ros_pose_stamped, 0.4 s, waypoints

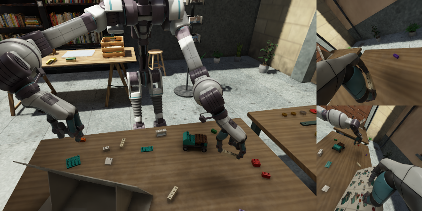R 767 -428 318, 0 0 -100, 52 86 0, 26, tips 22 26 153, 22 90 155, 9 54 92. L 821 194 119, 1 1 -100, -74 -67 -1, 36, tips 22 -20 153, 22 -98 154, 9 -56 79. Base. Camera 1313 -267 723, -83 23 -52, 27 96 -1
right_pose: {position: {x: 0.7666, y: -0.4276, z: 0.3178}, orientation: {x: -0.267, y: -0.964, z: 0.001, w: 0.000}}
right_gripper: {position: 0.0260}
right_thumb: {thumb_x: 0.0218, thumb_y: 0.0257, thumb_z: 0.1532}
right_index: {index_x: 0.0222, index_y: 0.0899, index_z: 0.1547}
right_middle: {middle_x: 0.0089, middle_y: 0.0543, middle_z: 0.0924}
left_pose: {position: {x: 0.8206, y: 0.1937, z: 0.1194}, orientation: {x: -0.915, y: 0.403, z: -0.002, w: 0.006}}
left_gripper: {position: 0.0360}
left_thumb: {thumb_x: 0.0215, thumb_y: -0.0203, thumb_z: 0.1532}
left_index: {index_x: 0.0216, index_y: -0.0978, index_z: 0.1545}
left_middle: {middle_x: 0.0088, middle_y: -0.0556, middle_z: 0.0790}
base: {forward: 0.0000, left: 0.0000, turn_left: 0.000}

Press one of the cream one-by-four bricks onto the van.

right_pose: {position: {x: 0.7662, y: -0.4276, z: 0.3182}, orientation: {x: -0.267, y: -0.964, z: 0.002, w: 0.000}}
right_gripper: {position: 0.0255}
right_thumb: {thumb_x: 0.0218, thumb_y: 0.0258, thumb_z: 0.1532}
right_index: {index_x: 0.0222, index_y: 0.0896, index_z: 0.1547}
right_middle: {middle_x: 0.0089, middle_y: 0.0539, middle_z: 0.0918}
left_pose: {position: {x: 0.7157, y: 0.1526, z: 0.1183}, orientation: {x: -0.758, y: 0.652, z: -0.001, w: 0.000}}
left_gripper: {position: 0.0211}
left_thumb: {thumb_x: 0.0236, thumb_y: -0.0468, thumb_z: 0.1481}
left_index: {index_x: 0.0250, index_y: -0.0708, index_z: 0.1496}
base: {forward: 0.0000, left: 0.0001, turn_left: 0.000}
